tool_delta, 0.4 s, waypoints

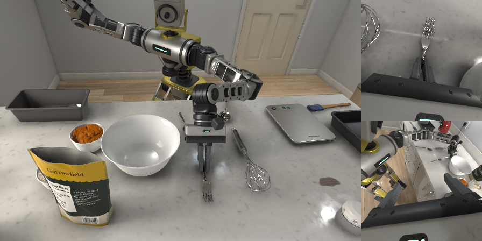R -322 241 972, 77 55 -32, -7 -43 -90, 110. L 91 508 437, 3 83 -56, -100 0 -4, 7. Camera 526, 3 62 79, 100 -5 0

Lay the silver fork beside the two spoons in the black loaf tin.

R500500500 L520500469500500500499
